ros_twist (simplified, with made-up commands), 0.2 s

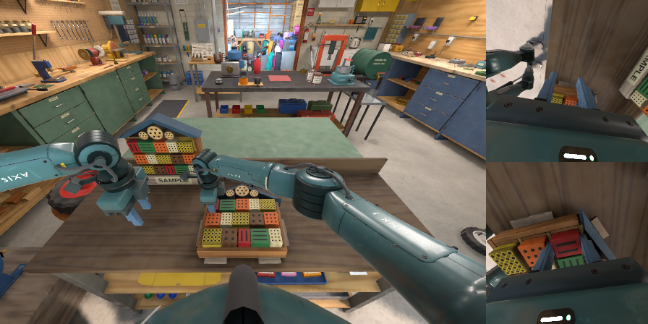R 489 107 67, 0 0 -100, 100 0 0, 47. L 376 272 191, 1 0 -100, 100 0 1, 39. Base. Head 0 40. Camera 114 0 589, 77 0 -64, 0 -100 0

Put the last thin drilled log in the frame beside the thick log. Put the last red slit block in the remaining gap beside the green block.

right_twist: {linear: {x: 0.004, y: 0.001, z: -0.003}, angular: {x: 0.00, y: -0.02, z: 0.00}}
right_gripper: {position: 0.062}
left_twist: {linear: {x: 0.000, y: 0.000, z: 0.000}, angular: {x: 0.00, y: 0.00, z: 0.00}}
left_gripper: {position: 0.039}
cmd_vel: {linear: {x: 0.000, y: 0.000}, angular: {z: 0.00}}
head: {pan: 0.00, tilt: 0.00}
